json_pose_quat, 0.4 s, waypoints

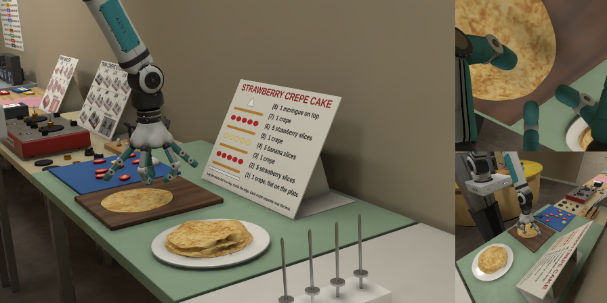R 527 -73 72, 0 -1 -100, -37 -93 1, 52, tips 0 -34 135, 113 -37 129, 20 27 135, -20 27 135, -113 -37 129. Base. Camera -313 -1355 544, 62 74 -26, 75 -65 -6
{"arm": {"position": [0.527, -0.073, 0.072], "rotation": [0.003, 0.982, -0.187, 0.002], "gripper": 0.052, "thumb": [0.000, -0.034, 0.135], "index": [0.113, -0.037, 0.129], "middle": [0.020, 0.027, 0.135], "ring": [-0.020, 0.027, 0.135], "little": [-0.113, -0.037, 0.129]}, "base": [0.000, 0.000, 0.000]}

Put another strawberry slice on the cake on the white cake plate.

{"arm": {"position": [0.560, 0.074, 0.071], "rotation": [0.000, 0.977, -0.214, -0.001], "ring": [-0.019, 0.027, 0.134], "little": [-0.112, -0.037, 0.129]}}
